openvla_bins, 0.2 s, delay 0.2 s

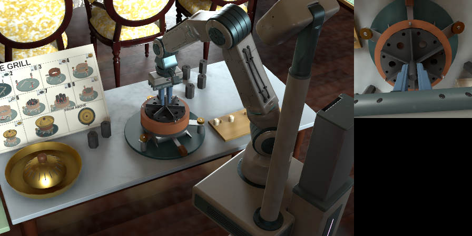R -42 -62 1827, -3 77 63, -88 28 -38, 16. Base. Camera 1259, 3 -77 -63

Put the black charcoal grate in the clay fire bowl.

129 131 131 128 128 128 0 128 128 128
